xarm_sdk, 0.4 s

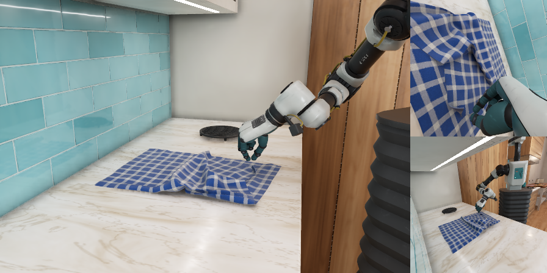R 243 -434 45, -21 -35 -91, 88 -47 -3, 0, tips 14 39 124, 16 54 125, 6 44 72, -10 40 64, -21 39 58. Camera 825 321 376, -47 -84 -27, -87 49 0
arm.set_servo_cartesian([243.0, -434.4, 44.7, -178.4, 24.3, 62.5])
arm.set_gripper_position(0)
arm.move_thumb(14.4, 38.9, 123.9)
arm.move_index(16.3, 54.5, 125.0)
arm.move_middle(5.9, 43.7, 72.1)
arm.move_ring(-9.6, 40.4, 63.8)
arm.move_little(-21.1, 39.4, 57.8)

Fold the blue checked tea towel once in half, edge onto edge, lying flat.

arm.set_servo_cartesian([247.9, -415.4, 43.6, -179.0, 24.2, 62.2])
arm.set_gripper_position(88)
arm.move_thumb(15.0, 27.9, 124.1)
arm.move_index(15.2, 65.7, 125.1)
arm.move_middle(5.9, 43.7, 74.1)
arm.move_ring(-9.6, 40.4, 65.8)
arm.move_little(-21.1, 39.5, 59.8)
